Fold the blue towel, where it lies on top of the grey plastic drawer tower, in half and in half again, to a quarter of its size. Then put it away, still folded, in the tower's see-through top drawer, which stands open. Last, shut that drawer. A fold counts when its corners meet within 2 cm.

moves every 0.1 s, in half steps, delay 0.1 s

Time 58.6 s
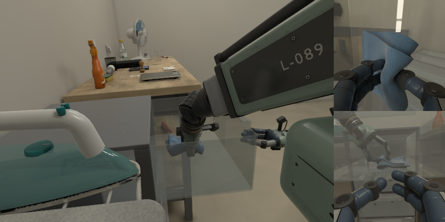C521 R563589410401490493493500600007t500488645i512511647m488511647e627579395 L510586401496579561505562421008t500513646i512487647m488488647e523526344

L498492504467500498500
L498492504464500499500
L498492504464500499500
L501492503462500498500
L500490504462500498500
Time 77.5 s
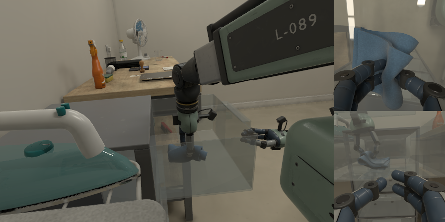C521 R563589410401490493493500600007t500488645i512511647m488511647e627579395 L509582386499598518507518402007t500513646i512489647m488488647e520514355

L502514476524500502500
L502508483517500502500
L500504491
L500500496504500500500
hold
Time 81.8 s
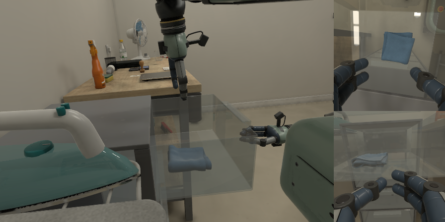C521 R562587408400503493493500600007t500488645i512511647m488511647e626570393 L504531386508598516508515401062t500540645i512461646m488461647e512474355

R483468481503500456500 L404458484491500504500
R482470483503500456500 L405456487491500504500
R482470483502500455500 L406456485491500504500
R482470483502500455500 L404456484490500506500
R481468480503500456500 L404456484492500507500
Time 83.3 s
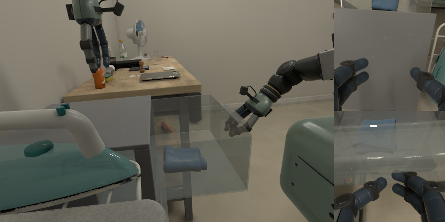C521 R545574399429571495493500600007t500488645i512512647m488511647e598523381 L455510377501600500507500400062t500540645i512461646m488461647e472455360

R399498493
R393498492
R390498492
R390498492
R390498492i500499500
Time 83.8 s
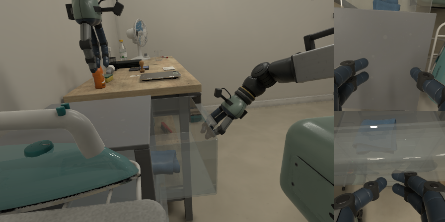C521 R524574397430571494493500600007t500488645i512512647m488511647e580523381 L455510377500600500507500400062t500540645i512461646m488461647e472455360

R390498492
R394498494
R399498493
R413498493
R428498495
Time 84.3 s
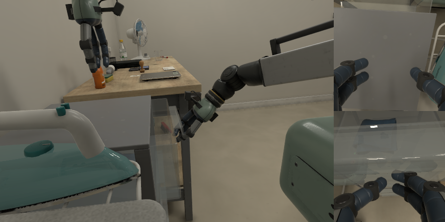C521 R501574396430571494493500600007t500488645i512511647m488511647e560524381 L455510377500600500507500400062t500540645i512461646m488461647e472455360

R447498496
R461498497
R471498498
R476498498
R482498499
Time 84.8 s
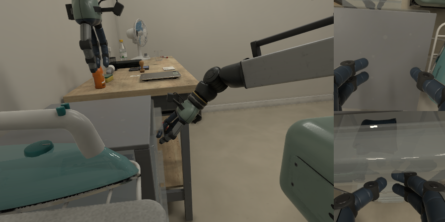C521 R489574395429571495493500600006t500488645i512511647m488511647e549524381 L455510377500600500507500400062t500540645i512461646m488461647e472455360

R489498499
R496498500
hold
hold
R503498499t500488500i500514500m500512500
R510498499t500478500i500525500m500522500
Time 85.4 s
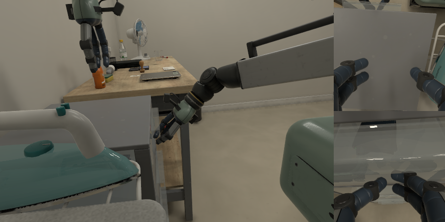C521 R487574395429571495493500600007t500487645i512511646m488512647e547524381 L455510377500600500507500400062t500540645i512461646m488461647e472455360

R527498501i500530499
R544498503i500522499
R559494505i500505500
R566490504i500497501
R572480505i500494501
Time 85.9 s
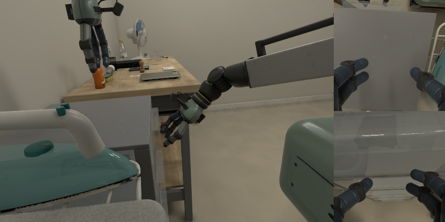C521 R494574395429571495493500600052t500466646i512538646m488533647e552524381 L455510377500600500507500400062t500540645i512461646m488461647e472455360

R573474504
R569468503
R560468503
R545472504
R533480502
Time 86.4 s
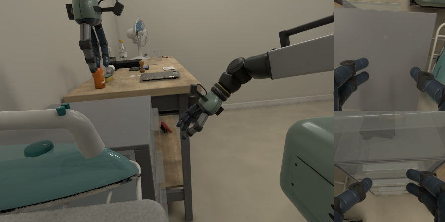C521 R509568396429570495493500600050t500466645i512533647m488533647e566519380 L455510377500600500507500400062t500540645i512461646m488461647e472455360

R518488501
R509494500
hold
hold
hold
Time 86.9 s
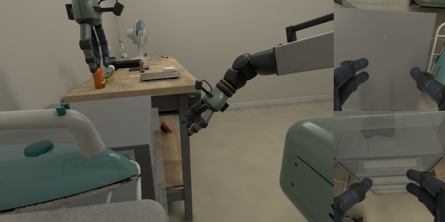C521 R512567397429571495493500600050t500466645i512533647m488533647e569517380 L455510377500600500507500400062t500540645i512461646m488461647e472455360

hold
hold
hold
hold
hold
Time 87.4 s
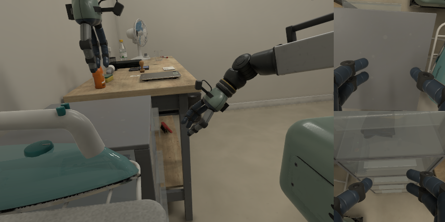C521 R512567397429571495493500600050t500466645i512533647m488533647e569517380 L455510377500600500507500400062t500540645i512461646m488461647e472455360

done
